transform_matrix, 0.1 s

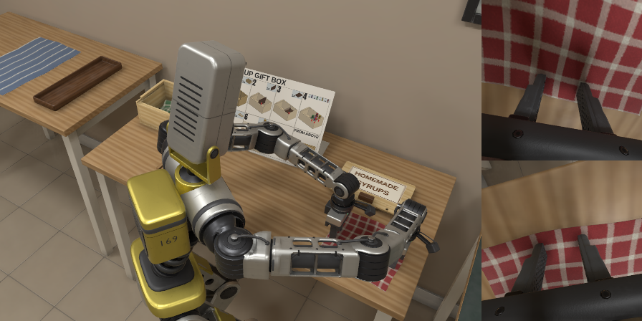R 565 -238 13, 0 0 -100, -83 -55 0, 40. L 458 -79 13, 0 0 -100, -84 -55 0, 40. Base. Camera -191 -792 1150, 30 68 -67, 91 -41 0
right matrix: 0.551 -0.835 0.000 0.565 -0.835 -0.551 -0.001 -0.238 0.001 0.000 -1.000 0.013; gripper: 0.040
left matrix: 0.546 -0.838 0.003 0.458 -0.838 -0.546 -0.001 -0.079 0.002 -0.002 -1.000 0.013; gripper: 0.040
base: 0.000 0.000 0.000

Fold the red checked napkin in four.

right matrix: 0.543 -0.839 0.000 0.565 -0.839 -0.543 -0.001 -0.238 0.001 0.000 -1.000 0.011; gripper: 0.034
left matrix: 0.546 -0.838 0.001 0.458 -0.838 -0.546 0.000 -0.079 0.001 -0.001 -1.000 0.012; gripper: 0.034
